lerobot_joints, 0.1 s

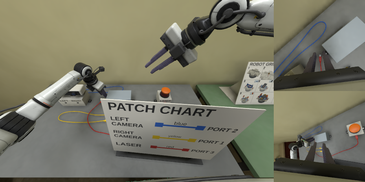R joints 123 50 -108 110 -68 51 85, 507 -92 335, 36 53 -77, -35 -69 -64, 26. L joints 58 29 -53 75 -127 84 -2, 615 209 60, 25 -8 -96, -57 -82 -8, 28. Torso joints 386. Base. Head -4 46. Camera 150 -5 556, 70 -5 -72, -7 -100 0
{"right_j1.pos": 122.8, "right_j2.pos": 50.3, "right_j3.pos": -107.5, "right_j4.pos": 109.6, "right_j5.pos": -68.5, "right_j6.pos": 51.3, "right_j7.pos": 85.0, "right_grip.pos": 20, "left_j1.pos": 57.7, "left_j2.pos": 29.3, "left_j3.pos": -53.3, "left_j4.pos": 74.6, "left_j5.pos": -126.7, "left_j6.pos": 84.5, "left_j7.pos": -2.2, "left_grip.pos": 22, "t1.pos": 386.0, "forward.pos": 0.0, "left.pos": 0.0, "turn_left.pos": 0.0, "pan.pos": -3.8, "tilt.pos": 45.8}

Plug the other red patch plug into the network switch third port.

{"right_j1.pos": 122.8, "right_j2.pos": 50.3, "right_j3.pos": -107.5, "right_j4.pos": 109.6, "right_j5.pos": -68.5, "right_j6.pos": 51.3, "right_j7.pos": 85.1, "right_grip.pos": 20, "left_j1.pos": 55.9, "left_j2.pos": 28.8, "left_j3.pos": -54.1, "left_j4.pos": 72.4, "left_j5.pos": -127.5, "left_j6.pos": 81.1, "left_j7.pos": -3.4, "left_grip.pos": 22, "t1.pos": 386.0, "forward.pos": 0.0, "left.pos": 0.0, "turn_left.pos": 0.0, "pan.pos": -3.7, "tilt.pos": 45.7}
